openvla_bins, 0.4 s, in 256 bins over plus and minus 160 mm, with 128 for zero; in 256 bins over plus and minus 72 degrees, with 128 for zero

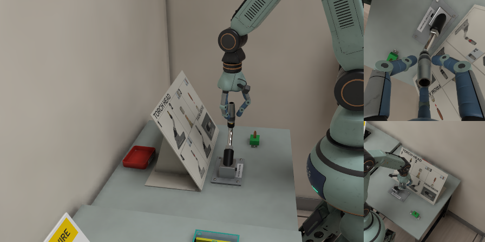R 168 -29 1220, 4 89 45, -99 -3 15, 31, tips 0 -24 147, 20 12 147, -20 11 147. Base. Camera 722, -4 -90 -44

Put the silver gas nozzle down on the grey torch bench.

128 128 128 132 210 169 56 128 128 128 128 128 128 128 128 128 128 128 128
